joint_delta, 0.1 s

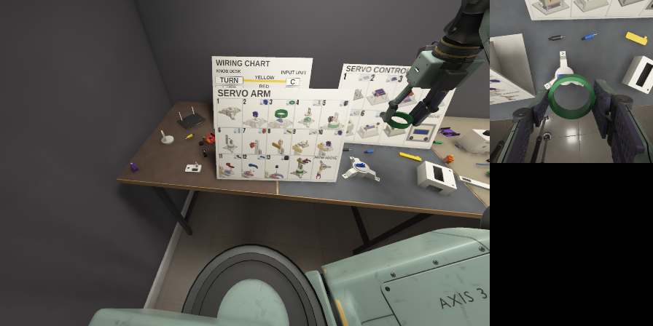R joints 80 111 -68 73 -81 110 3, 665 -374 237, 12 -10 -99, -8 -99 9, 54. Torso joints 574. Base. Camera 234 8 481, 66 7 -75, 10 -99 0

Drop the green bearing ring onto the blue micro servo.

R494483419493553483479491 B500500500
